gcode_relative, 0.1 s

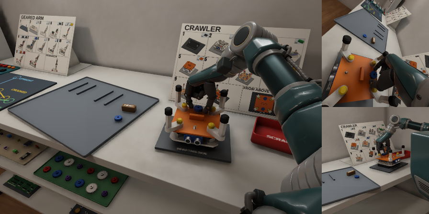R 593 18 81, 0 0 -100, -8 100 1, 18, tips 15 24 124, 15 70 125, 6 43 74, -10 41 66, -21 39 59. Camera 171 -230 377, 62 59 -53, 68 -73 -1

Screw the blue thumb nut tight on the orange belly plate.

G91 G1 X0.4 Y0.2 Z-0.1 A0.0 B0.0 C0.0 S17.5
